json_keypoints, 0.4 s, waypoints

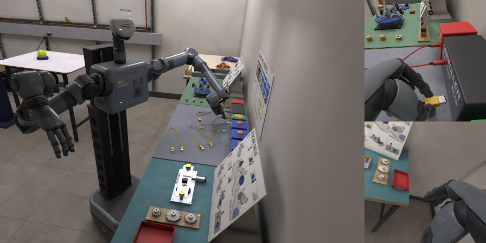R 370 -526 316, 0 0 -100, 100 0 0, 96, tips 17 -13 122, 29 106 123, 6 107 125, -18 107 121. L 416 552 45, 42 30 -86, 71 -70 11, 2, tips 18 -33 124, 24 -58 125, 6 -45 63, -14 -43 56. Base. Camera 1128 -827 789, -54 70 -46, 78 63 4
{"right": {"points": [370.2, -525.6, 435.6, 312.2, -525.6, 315.6, 428.2, -525.6, 315.5], "thumb": [16.9, -12.6, 122.0], "index": [29.1, 106.0, 123.5], "middle": [5.6, 106.9, 124.6], "ring": [-18.0, 106.8, 121.1]}, "left": {"points": [365.3, 516.1, 147.8, 424.0, 544.1, 46.4, 408.3, 559.6, 44.0], "thumb": [17.9, -32.8, 123.7], "index": [24.5, -58.1, 124.9], "middle": [5.6, -44.9, 63.1], "ring": [-13.6, -42.7, 56.2]}, "base": [0.0, 0.0, 0.000]}

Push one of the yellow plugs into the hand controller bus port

{"right": {"points": [370.4, -525.7, 435.6, 312.4, -525.7, 315.6, 428.4, -525.7, 315.6]}, "left": {"points": [363.0, 515.6, 147.8, 423.9, 544.0, 47.9, 410.7, 558.9, 46.1], "thumb": [22.0, -46.7, 119.5], "index": [23.3, -44.3, 119.4], "middle": [5.6, -45.0, 63.1], "ring": [-13.4, -42.6, 55.6]}}
